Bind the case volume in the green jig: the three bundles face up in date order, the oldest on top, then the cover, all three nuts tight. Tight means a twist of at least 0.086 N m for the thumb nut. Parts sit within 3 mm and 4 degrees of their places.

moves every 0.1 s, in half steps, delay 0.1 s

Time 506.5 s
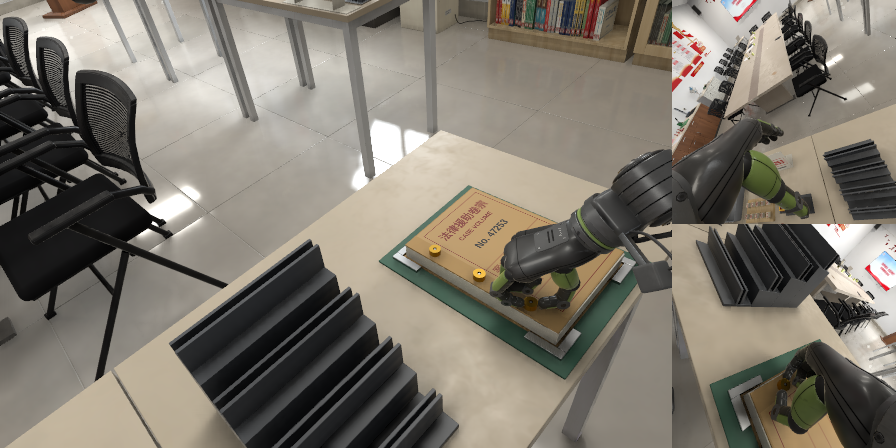C541 R543634347499600501402499522008t517528607i518559608m506544574r490540566l478539560e637558358 L461506304500600500584500446096t515512623i521394624m504394625r487393622l472396602e471508235

Rt500505499i500497498m500500499r500500499l501500499
Rt501509497i501494496m500500497r500500497l501500497
Rt501511496i502491495
Ri502490495m500500497r500500497
Rt501509496m500500497r500500497l501500498
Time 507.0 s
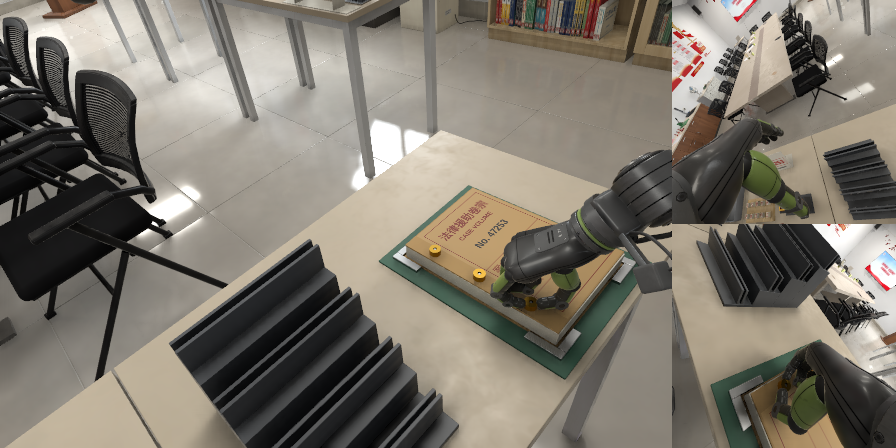C541 R543634347500600501402499522004t518532606i519558608m506544572r490540564l479539557e637558358 L461506304500600500584500446096t515512623i521394624m504394625r487393622l472396602e471508235

Ri501492497m500500497l501501498
Rt500507498m500500497r500500497l501501498
R498500501500500500500t500508497m500500497r500500497l500500498
R498500501500502500500t500508497i500490495m500500497l500500498
R499500503500506500500m500500497r499501497l500500498
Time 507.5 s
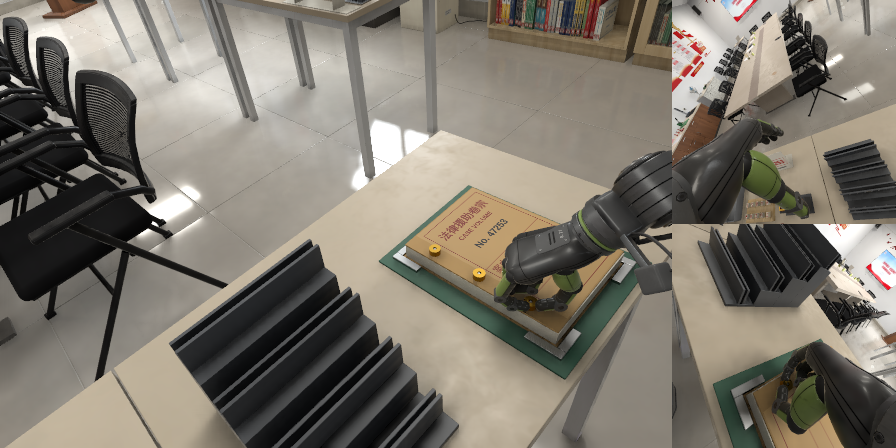C541 R543635346500600500402500522000t519535605i520555607m506544567r491540559l479540554e637559357 L461506304500600500584500446096t515512623i521394624m504394625r487393622l472396602e472508235

R500500506503508501500t499508497i501491495m500500497l500501498
R501498508503510501500m500500497
R503498507501510502500m500501498r500501499l500501499
R501498508500510500500t499508497i501492496r500502499l500501499
R500500506502510499500
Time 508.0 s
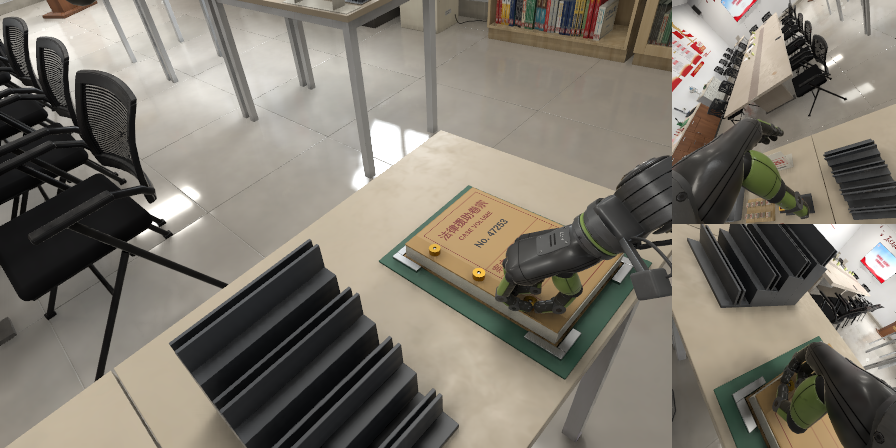C541 R543634346500600500404500529000t519537605i520552607m506545563r490541556l478541552e637561356 L461506304500600500584500446096t515512623i521394624m504394625r487393622l472396602e472508235

R500500506502510499500
R502500506500510500500
R502500506500510500500
R502500506502510499500
R502500506502510499500
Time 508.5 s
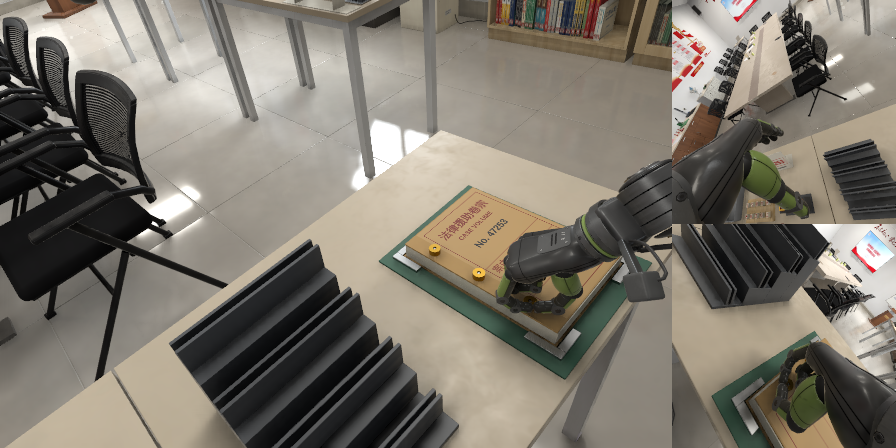C541 R544634346500600500407500537000t520537605i522551607m506545563r490543556l478541551e638564355 L461506304500600500584500446096t515512623i521394624m504394625r487393622l472396602e472508235

R502500506501510502500
R500500506501510502500
R500500506502510499500
R502500506502510499500
R503500507502510499500
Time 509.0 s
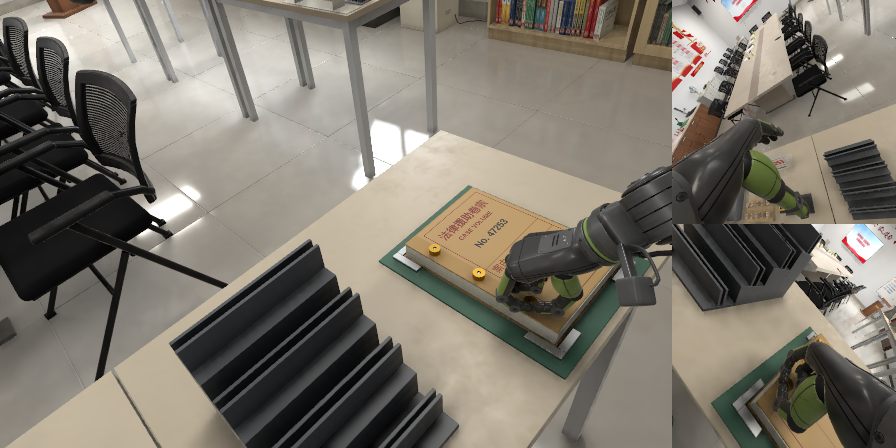C541 R544634346500600500411500545000t519537605i522551607m506545563r490543556l478541551e638567353 L461506304500600500584500446096t515512623i521394624m504394625r487393622l472396602e472508235

R501500508502510499500t501508496
R501500508502510499500
R503500507500512500500
hold
R503500507502504499500t502509496i499491494
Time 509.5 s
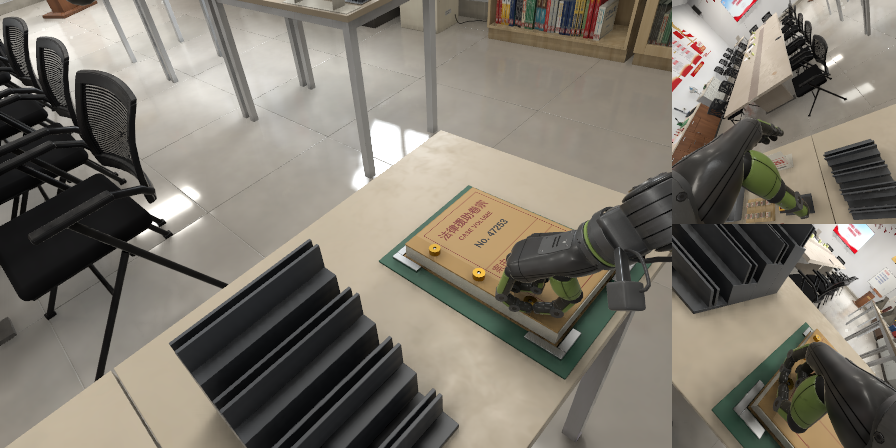C541 R544634346500600500415500553000t519537605i522551607m506545563r490543556l478541551e638570352 L461506304500600500584500446096t515512623i521394624m504394625r487393622l472396602e472508235

hold
hold
R504498500500500500500t500507497
Rt500508497
R505498502i502492495
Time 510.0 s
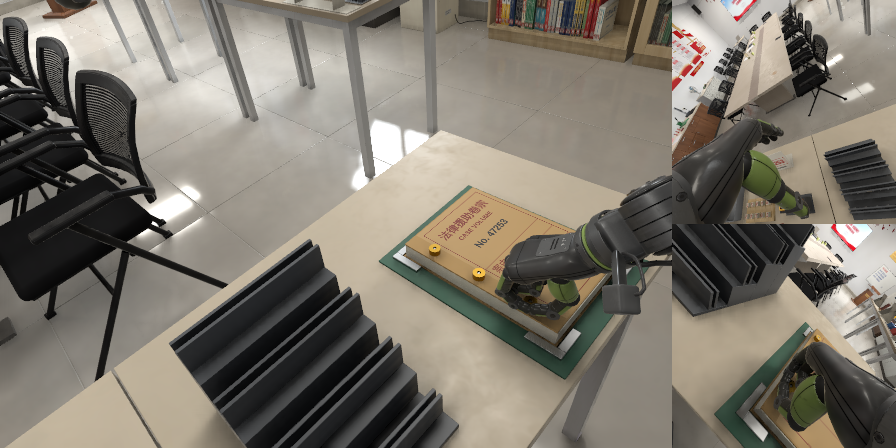C541 R543634345500600500415500553000t519540605i519550607m506545563r490543556l478542551e638571352 L461506304500600500584500446096t515512623i521394624m504394625r487393622l472396602e472508235

hold
Rt500508496i502491494
hold
hold
hold
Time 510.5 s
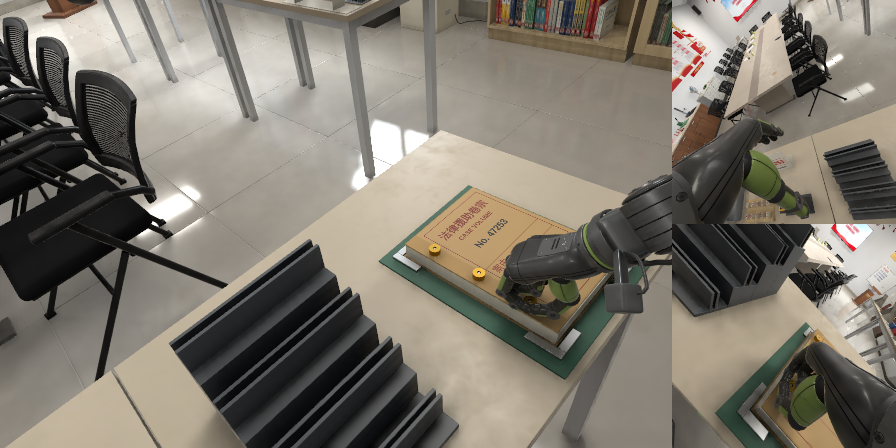C541 R543634345500600499415500553000t519541605i519550608m506545563r490543556l478542551e638571352 L461506304500600500584500446096t515512623i521394624m504394625r487393622l472396602e472508235

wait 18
R506498504t500504497i501495495m500500501r500500501l500500501
Rt499495500i499507499m500501504r500499505l501499504
Rt498485501i498518500m500499509r500500507l500499506
R504496505t498483502i497520501m500498509r500498508l500498507
Rt499488501i497520502r500498506
Rt500494500i498515501m500500503
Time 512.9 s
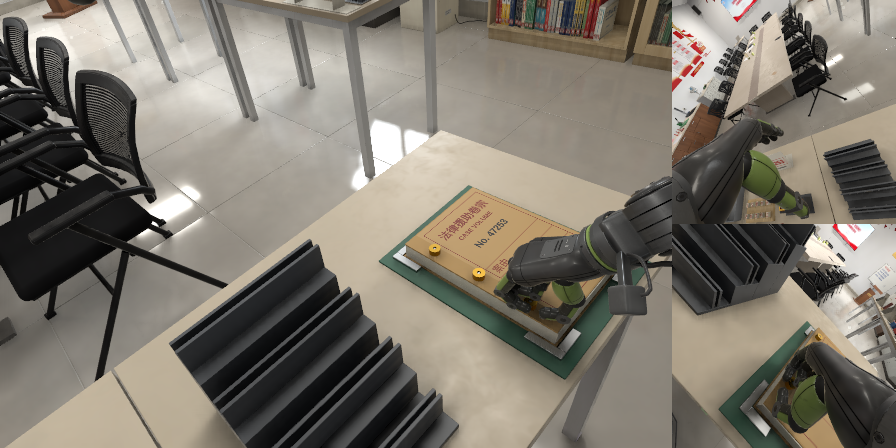C541 R544634344500600499415500552011t517527606i518563606m506544572r490541564l478540558e638571352 L462506304500600500584500446096t515512623i521394624m504394625r487393622l472396602e472508235

Ri498510501
Ri500499500m500500501
hold
R500496494i501496500
R498494494i500498500
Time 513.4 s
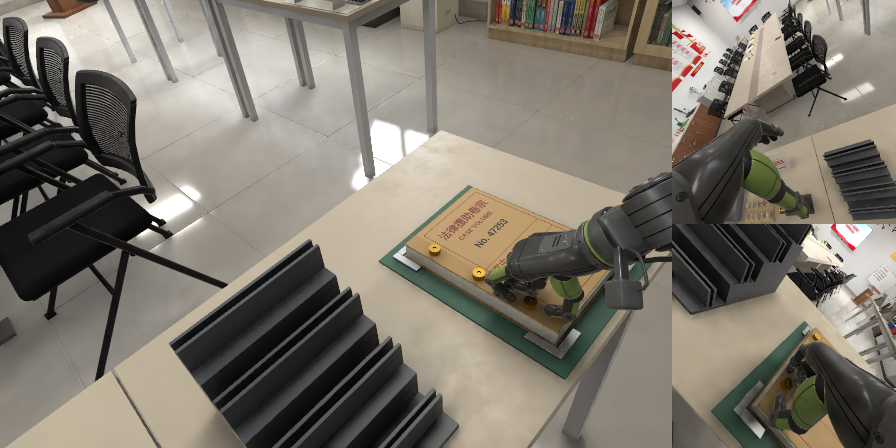C541 R544634346500600500415500553019t517523606i517572607m506544574r490540566l478539559e638571352 L461506305500600500584500446096t515512623i521394624m504394625r487393622l472396602e471508235

hold
hold
hold
hold
R500498500500490500500
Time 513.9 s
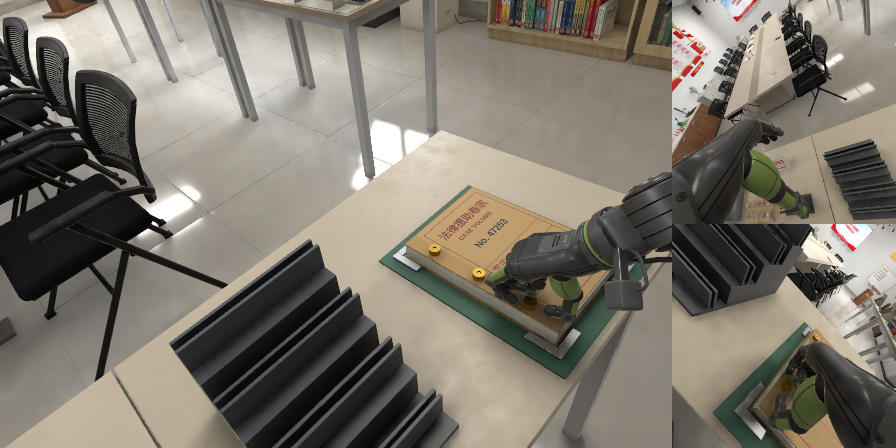C541 R543634346500600500415500553019t517523606i517571607m506543574r490540566l478539559e638571352 L461506305500600500584500446096t515512623i521394624m504394625r487393622l472396602e472508235

R501498502500480500500
R500496504502474499500
R498498505502472499500
R498498505501472502500
R497498503501472502500
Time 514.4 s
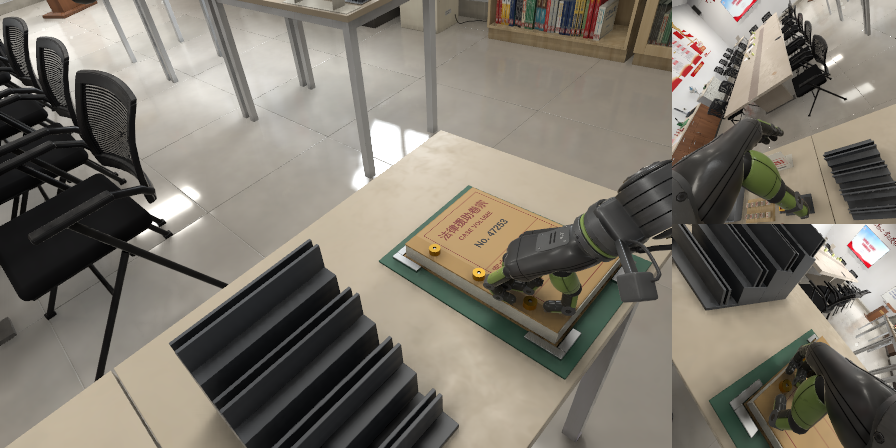C541 R543634347500600500406500535019t517523606i517571607m506543574r490540566l478539559e637561356 L461506304500600500584500446096t515512623i521394624m504394625r487393622l472396602e472508235

R498498501500472500500
R499496498500476500500
R501496497500482500500
R501498497500488500500
R499498498500492500500
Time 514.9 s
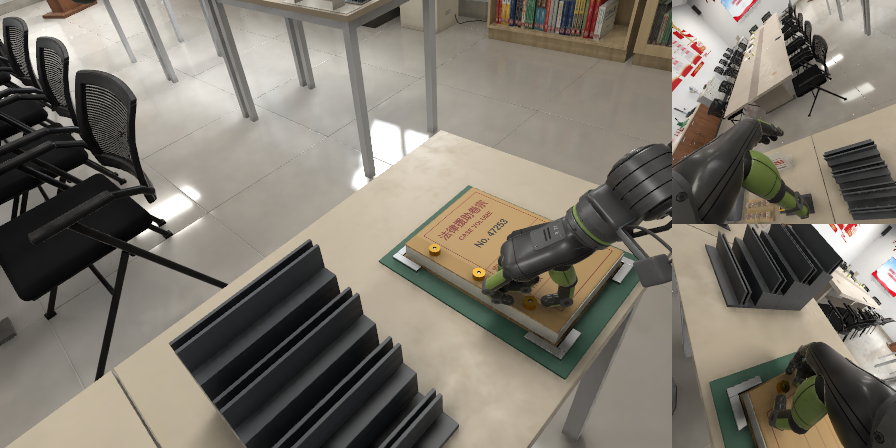C541 R543634348500600500401500514019t517523606i517571607m506543574r490540566l478539559e636556359 L461506304500600500584500446096t515512623i521394624m504394625r487393622l472396602e471508235

hold
R501498497
hold
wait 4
R502498499
hold
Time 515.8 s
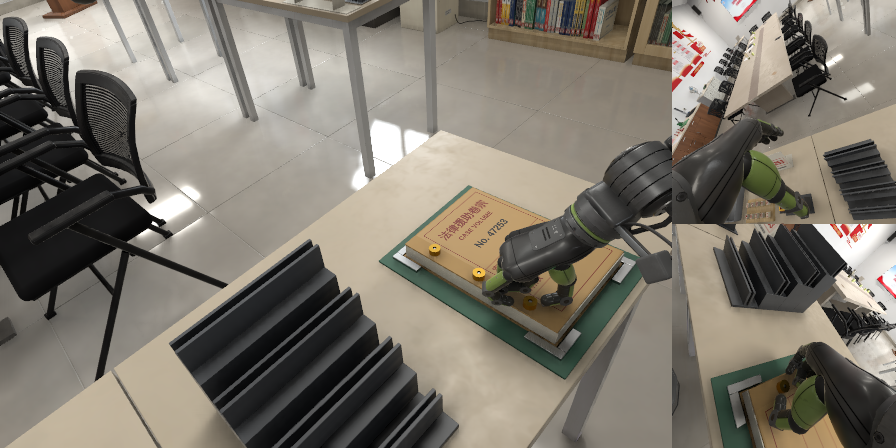C541 R543634348500600500401500512019t517523606i517571607m506543574r490540566l478539559e636555359 L461506304500600500584500446096t515512623i521394624m504394625r487393622l472396602e471508235

R501498497
hold
hold
R501498497
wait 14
R501498497
R503498497t500504500i500495500
hold
R501498497
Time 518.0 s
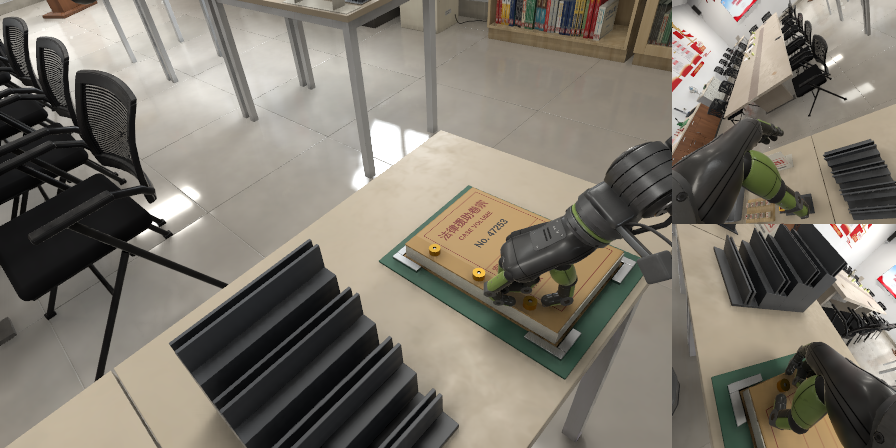C541 R543634348500600500401500512014t517526606i517567607m506543574r490540566l478539559e636555359 L461506304500600500584500446096t515512623i521394624m504394625r487393622l472396602e471508235

Rt500502500i500495500
Rt500502500
Ri500495500
Rt501503500i501495500
Rt501503500i501495500
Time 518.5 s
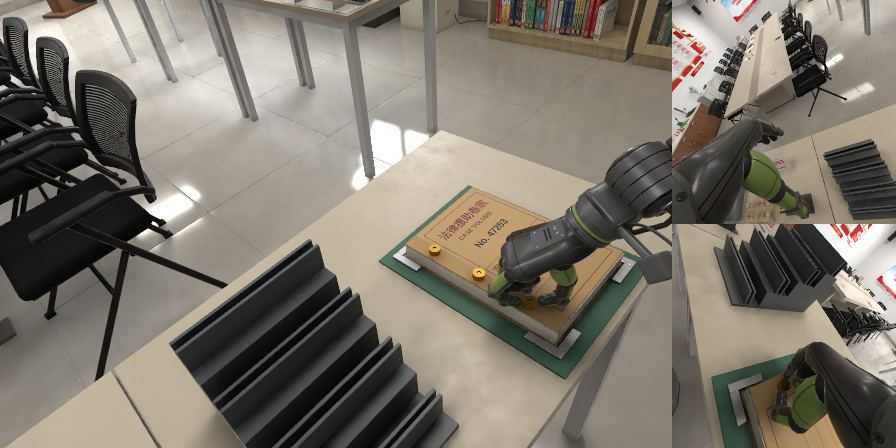C541 R543634348500600500401500512009t517529606i518562608m506543574r490540566l478539559e636555359 L461506304500600500584500446096t515512623i521394624m504394625r487393622l472396602e471508235

Rt500504500i500495500
Rt500500499i500499499
Rt500504498i500496497m500500498r500500498l501500499
Rt501508496i502491495m500500497r500500497l501500497
Rt501507498i501493497m500500497
Rt500505498i501494497m500500497r500500497
Rt500505497i501492496m500500497r500500497l500500498
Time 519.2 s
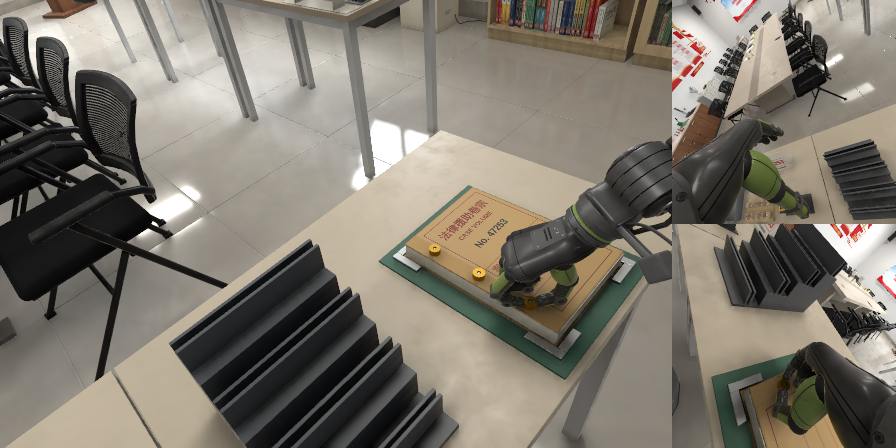C541 R543634348500600500401500512004t517532606i518559608m506543571r490540563l479539557e636555359 L462506304500600500584500446096t515512623i521394624m504394625r487393622l472396602e471508235

Rt501506497m500500497l500500498
Rt501507496i502490495m500500497r500500497l500501498
Rt501508496m500500497l500501498
Rm500500497r500501497l500501498
Ri502490494m500500497l500501498
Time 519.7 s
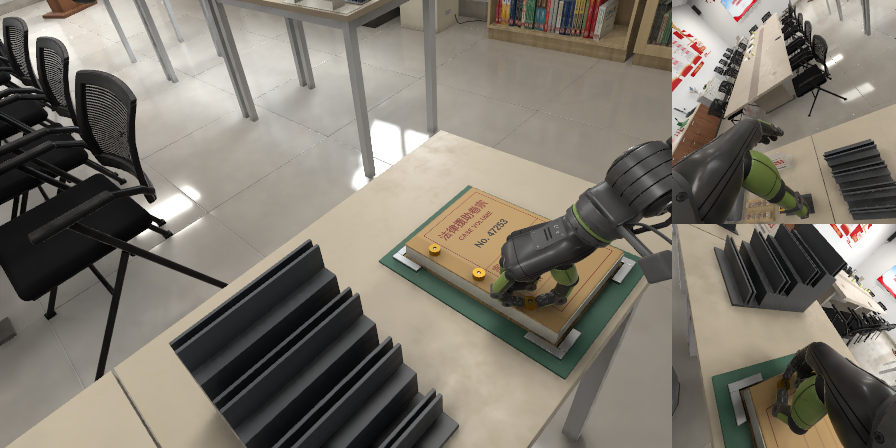C541 R543634348500600500401500512004t517532607i518559608m506544566r490540559l479540554e636555359 L461506304500600500584500446096t515512623i521394624m504394625r487393622l472396602e471508235

Rr500501498l500501498
hold
Rm500501499r500501499l500501499
hold
hold
Rm500501499r499501499
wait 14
R501500497502506499500
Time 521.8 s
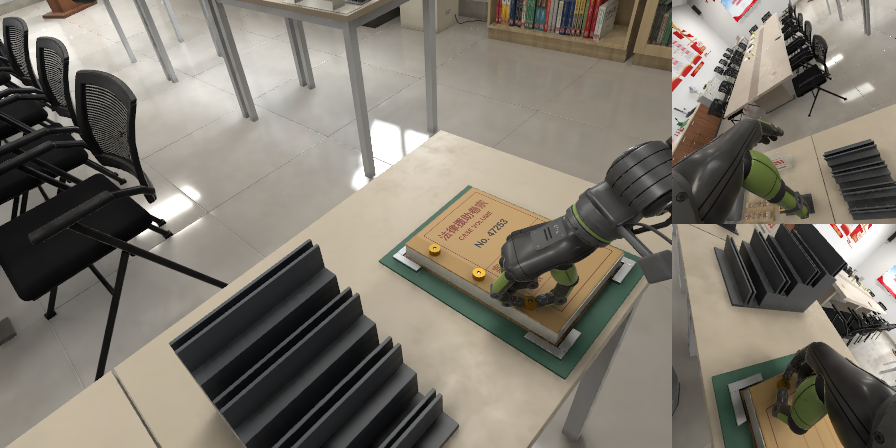C541 R543634348500600500401500512005t517532607i518559608m506545562r489542556l478542551e636555359 L461506304500600500584500446096t515512623i521394624m504394625r487393622l472396602e471508235

R501500497502512499500
hold
R499500498500504500500
hold
hold
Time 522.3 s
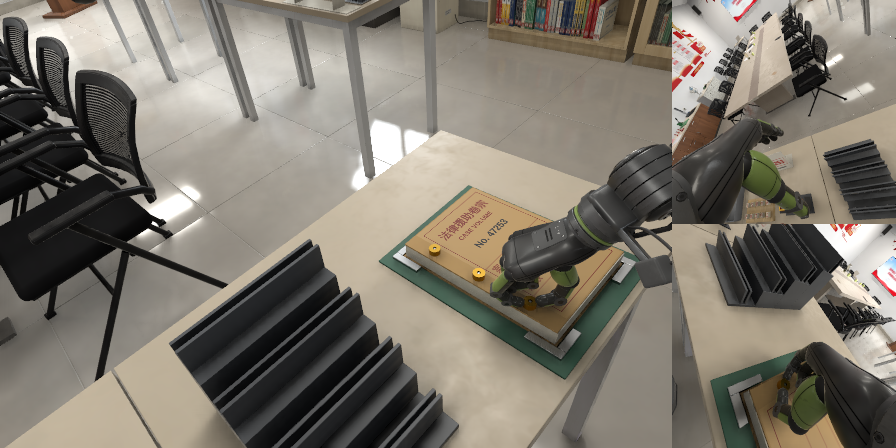C541 R543634348500600500401500517005t517532607i518560608m506545562r489542556l478542551e636556359 L462506304500600500584500446096t515512623i521394624m504394625r487393622l472396602e471508235

hold
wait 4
R501500497500506500500
R501500497500512500500
hold
hold
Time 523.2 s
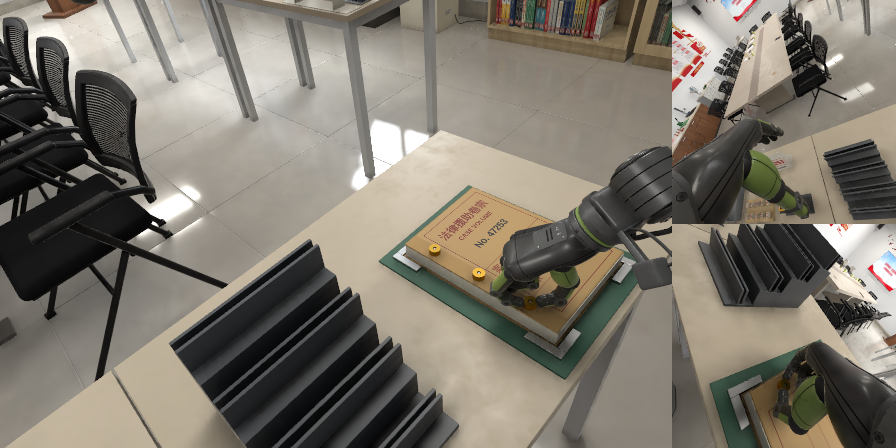C541 R543634347500600500402500522005t516532607i518560608m506545562r489542556l478542551e636557358 L461506304500600500584500446096t515512623i521394624m504394625r487393622l472396602e471508235

hold
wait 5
R502500499502508499500
R502500499503512501500
R502500499501510502500
R502500499500504500500
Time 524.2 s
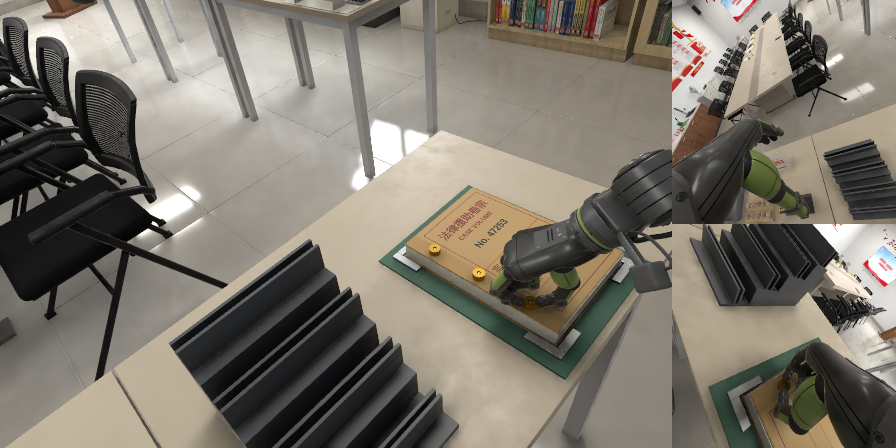C541 R543634348500600501403500526005t516532607i518560609m506545562r489542556l478542551e637558358 L461506304500600500584500446096t515512623i521394624m504394625r487393622l472396602e471508235

hold
hold
Rt504508496r500501500
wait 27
Rt505508496
hold
hold
hold
hold
hold
hold
hold
hold
hold
R500498496
hold
hold
R501498497500506500500
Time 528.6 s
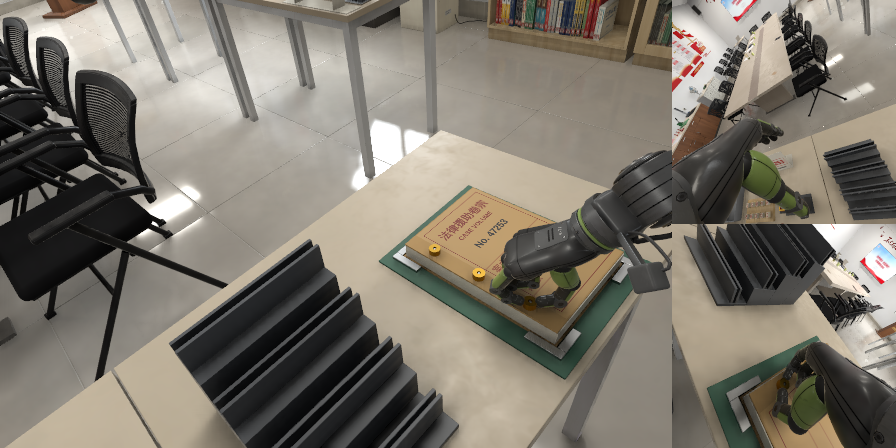C541 R543634348500600501404500527005t517532607i518560608m506545562r490543556l478542551e637559357 L461506304500600500584500446096t515512623i521394624m504394625r487393622l472396602e471508235

R501498497500512500500
hold
hold
hold
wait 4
R500498496500506500500
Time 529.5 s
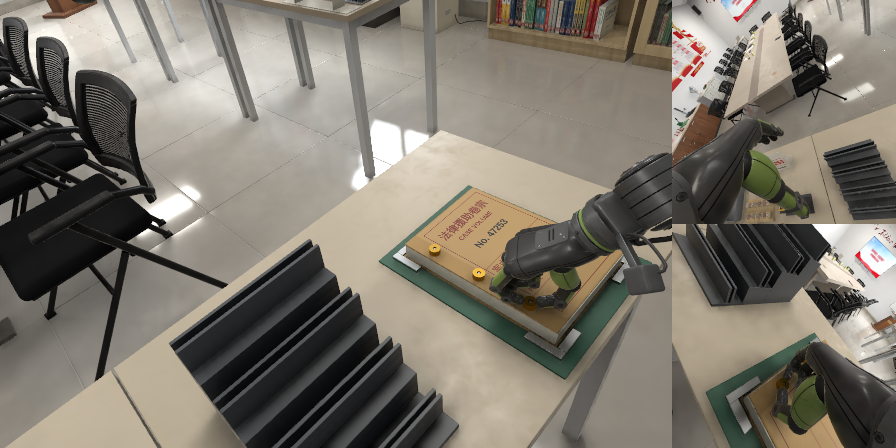C541 R544634348500600501405500532005t517532607i518559608m506545562r490543556l478542551e637560357 L461506304500600500584500446096t515512623i521394624m504394625r487393622l472396602e471508234

R500498496500512500500
hold
hold
hold
hold
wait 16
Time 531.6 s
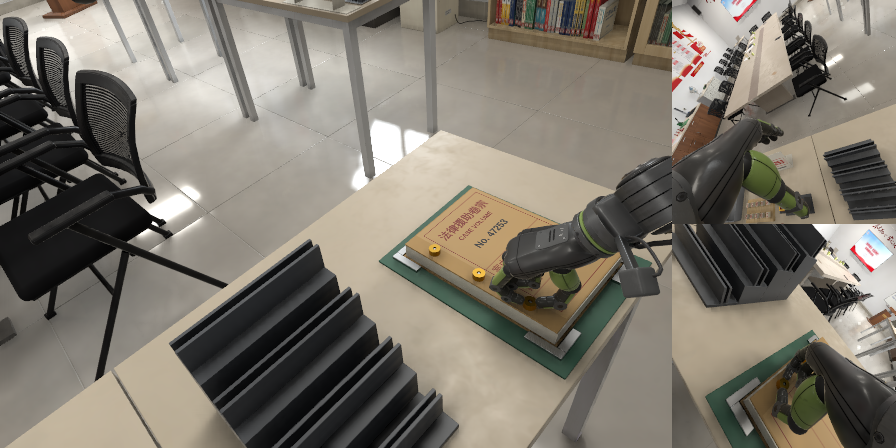C541 R544634348500600500407500537005t517532607i518559608m506545562r490543556l478542551e637562356 L461506304500600500584500446096t515512623i521394624m504394625r487393622l472396602e471508234

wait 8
R500498496500508500500t504512493i503487493
R500498496500512500500t504513493
R500498496500508500500t504514492i502485492
Ri499484491
hold
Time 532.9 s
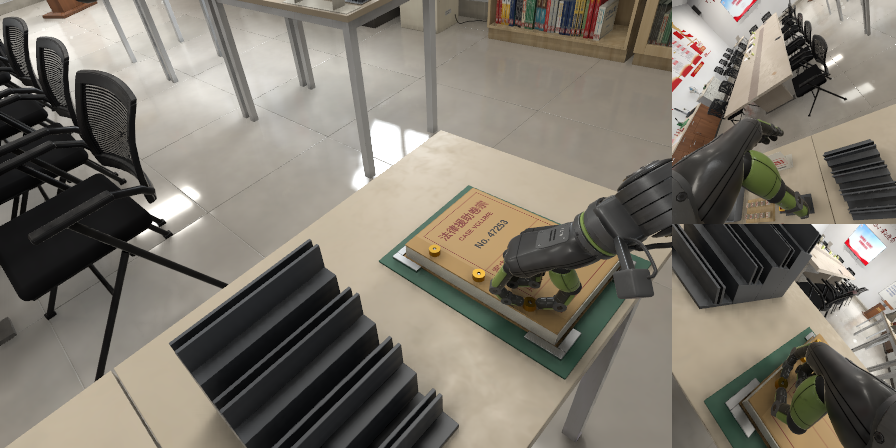C541 R544634348500600500409500542005t518532607i518559609m506545562r490543556l478542551e637564355 L461506305500600500584500446096t515512623i521394624m504394625r487393622l472396602e471508234

Ri503485492
hold
hold
hold
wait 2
R501500497502506499500
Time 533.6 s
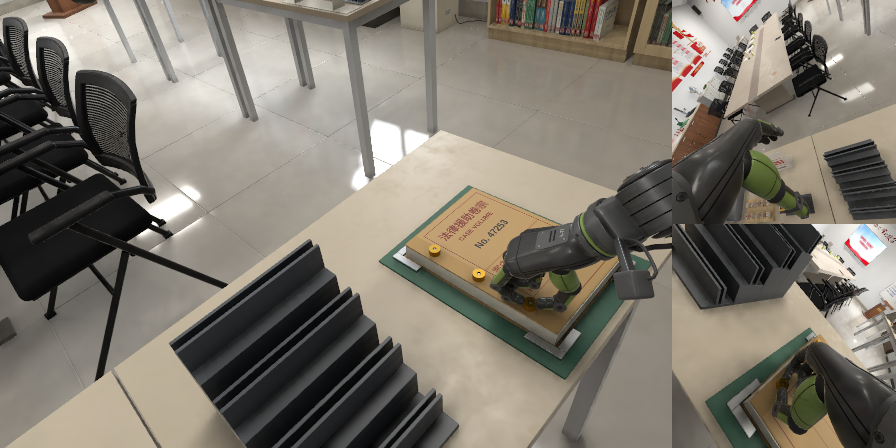C541 R543634348500600500409500542005t518532607i518559609m506545562r490543556l478542551e637564355 L461506304500600500584500446096t515512623i521394624m504394625r487393622l472396602e471508235

R501500497502512499500
R501500497500510500500
hold
hold
hold
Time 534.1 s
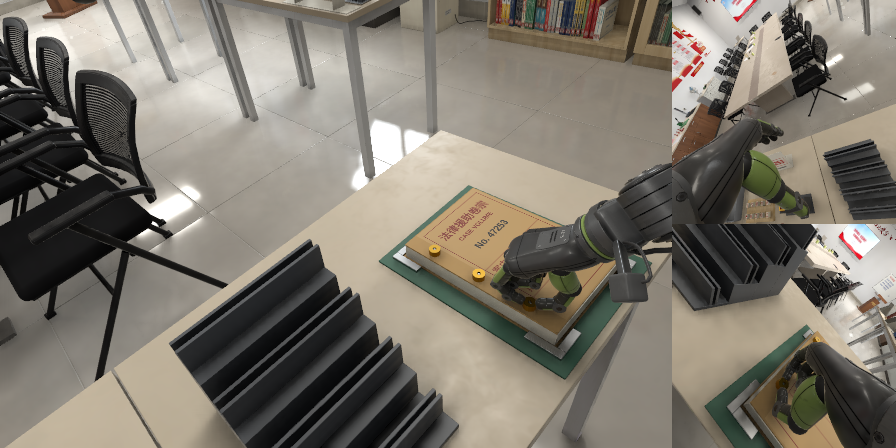C541 R544634348500600500412500547004t517532607i518559609m506545562r490543556l478542551e638566354 L461506304500600500584500446096t515512623i521394624m504394625r487393622l472396602e471508235

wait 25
R500498496t502508496i501492496
Rt499500500i500499500
Rt500498500i500502500
Rt500495501i499504500
Rt500490500i499512499m500499503r500499502l500499501
Rt500493500i499510499m500499506r500499505l500499504
Rt500497499i499506499r500499505
Rm500500506r500499506l501499505
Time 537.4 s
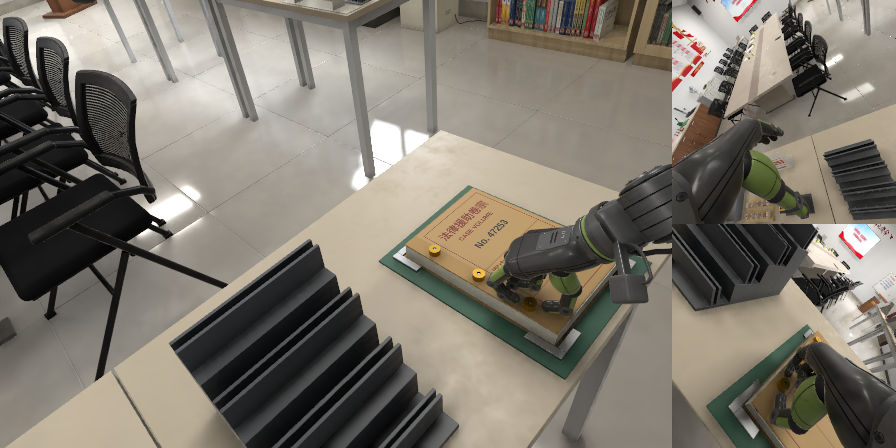C541 R544634347500600500412500547018t517523607i517570608m506544567r490542559l478541554e638566354 L461506304500600500584500446096t515512623i521394624m504394625r487393622l472396602e471508235

Rm500500506r500499505l501499504
Rm500499505r500499504
R501498497500494500500l500499502
R499498498500486500500
R499498498500478500500m500500501l500499501
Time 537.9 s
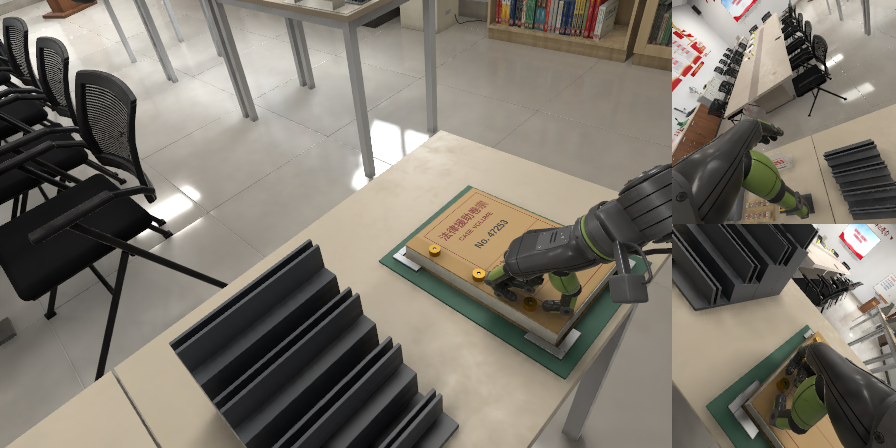C541 R544634348500600500410500544017t517524607i517570608m506543574r490541566l479540559e637565355 L461506304500600500584500446096t515512623i521394624m504394625r487393622l472396602e471508235

R501496497500472500500
R501496497500472500500
R501496497501472502500
R500498496501476502500
R501498497500484500500
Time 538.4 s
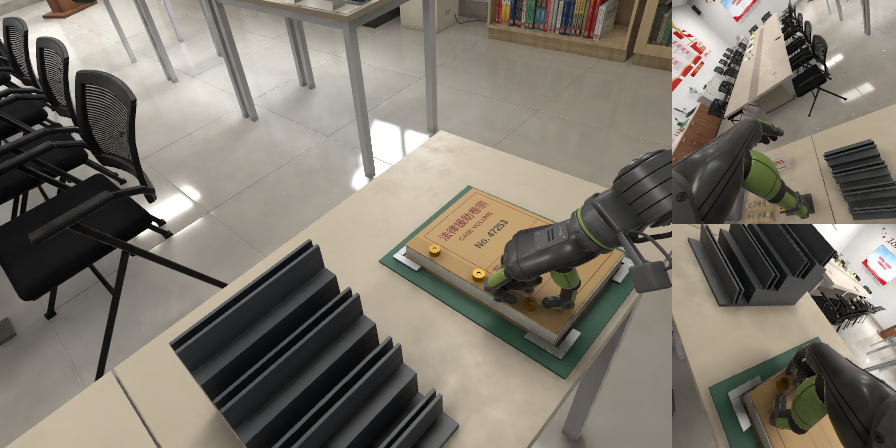C541 R544634347500600501402500521017t517524607i517570608m506543574r490541566l479539559e636556358 L461506304500600500584500446096t515512623i521394624m504394625r487393622l472396602e471508235

R501498497500492500500
R501498497
hold
hold
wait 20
R498498496
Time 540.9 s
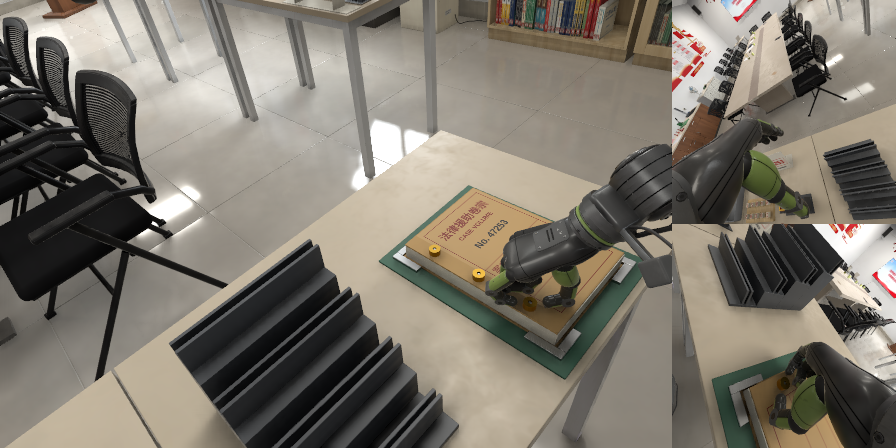C541 R543634347500600501401500516017t517524607i517570608m506543574r490541566l479539559e636555359 L461506304500600500584500446096t515512623i521394624m504394625r487393622l472396602e471508235

R497498497t501505500i501495500
hold
Rt500504500i500495500
Rt500502500i501495500
Ri501495500
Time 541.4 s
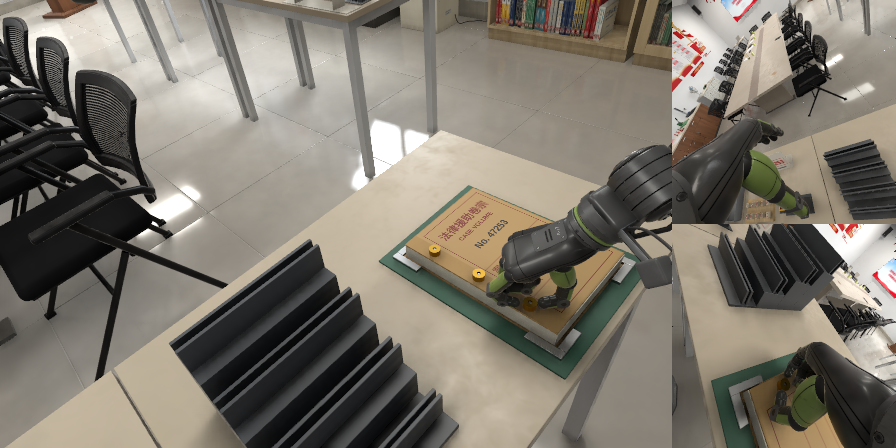C541 R543634347500600501401500516010t518529607i517565608m506543574r490541566l479539559e636556359 L461506304500600500584500446096t515512623i521394624m504394625r487393622l472396602e471508235

Rt500502500i501495500
Rt500503500i500495500
Rt500501500i500499500
Rt500504497i500495497m500500498r500500499l500500499
Rt501510495i502491494m500500497r500500497l500500497
Rt502513493i503487492m500500497l501500497
Rt501512494m500500497r500500497
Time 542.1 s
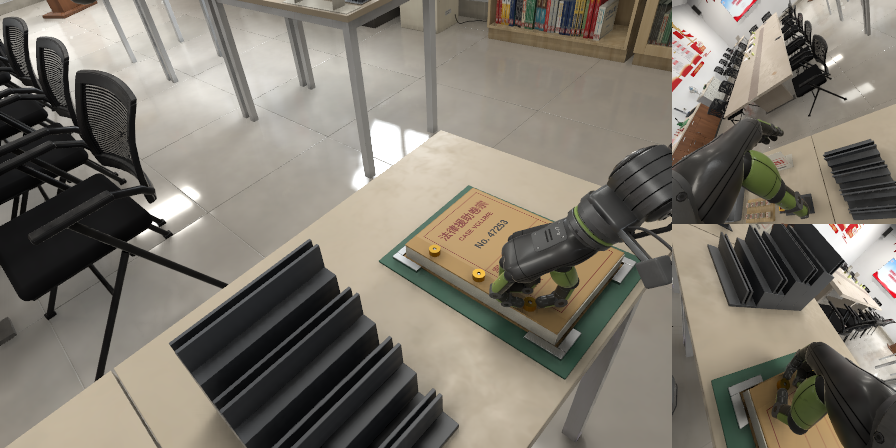C541 R543634348500600501401500516005t518532606i519560608m507543572r490541563l479539557e636556359 L461506304500600500584500446096t515512623i521394624m504394625r487393622l472396602e471508235

Rt501514493i502486492m500500497r500500497l501501498
Ri499486492m500500497l500500498
Rm500500497r500500497l500500498
Rm500500497r500501497l500500498
hold
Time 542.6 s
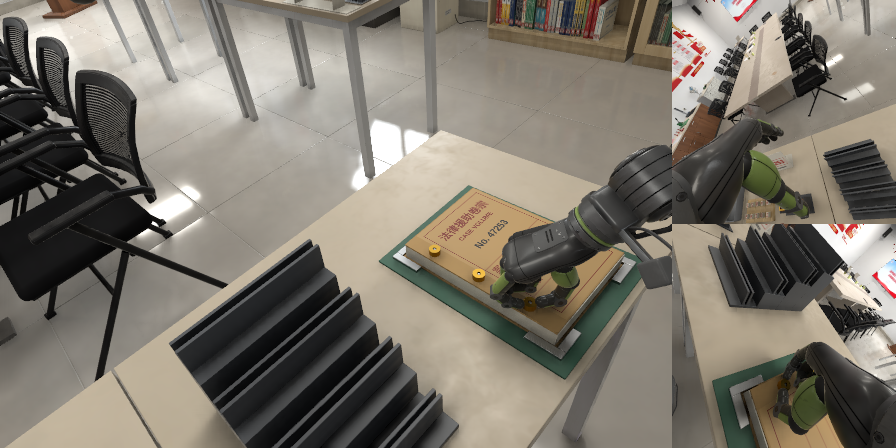C541 R543634347500600500401500515004t516532607i518560608m507544567r490541559l479539554e636556359 L461506304500600500584500446096t515512623i521394624m504394625r487393622l472396602e471508234

Ri503485491m500500497r500501497l500501498
hold
hold
R500498500502506499500t503513493m500501498r500501499l500501499
R500498500502512499500
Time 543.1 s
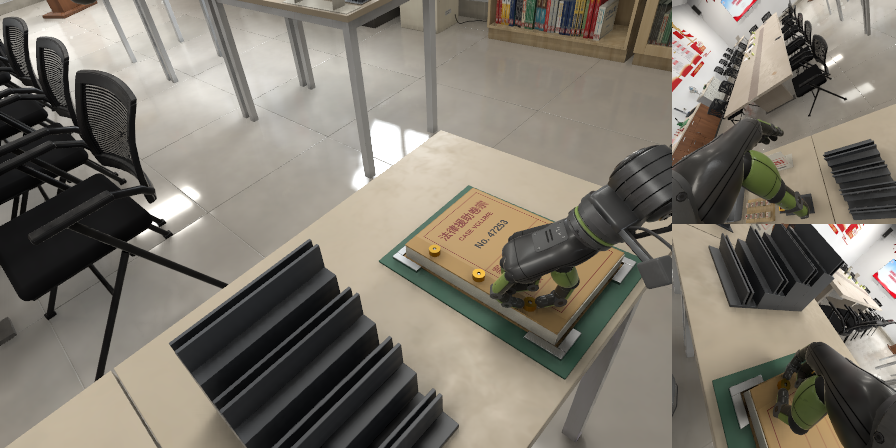C541 R543634347500600501401500517004t516532607i518560608m507544564r490542557l479540552e636556359 L461506304500600500584500446096t515512623i521394624m504394625r487393622l472396602e472508235

hold
hold
hold
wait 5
R500498500500508500500
R500496500500512500500
